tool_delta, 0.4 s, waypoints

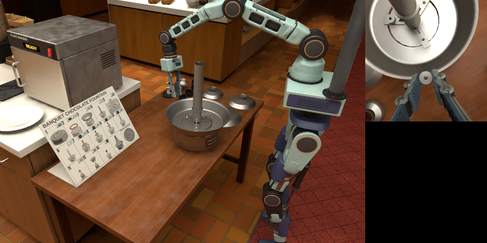R -24 707 1367, 15 97 -17, -75 0 -66, 24. Base. Camera 923, 1 54 84, 100 -1 0

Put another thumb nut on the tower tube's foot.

R557519523513501446490
